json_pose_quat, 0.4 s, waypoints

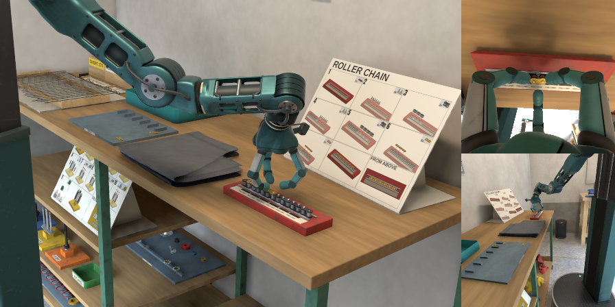R 287 -465 45, 0 0 -100, -75 -66 0, 29, tips 0 -23 137, 19 11 136, -20 11 137. Base. Camera -835 -966 551, 83 45 -33, 49 -87 3
{"arm": {"position": [0.287, -0.465, 0.045], "rotation": [0.000, 0.911, -0.412, 0.001], "gripper": 0.029, "thumb": [0.000, -0.023, 0.137], "index": [0.019, 0.011, 0.136], "middle": [-0.020, 0.011, 0.137]}, "base": [0.000, 0.000, 0.000]}

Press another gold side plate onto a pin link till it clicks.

{"arm": {"position": [0.287, -0.465, 0.059], "gripper": 0.028, "middle": [-0.020, 0.012, 0.136]}}
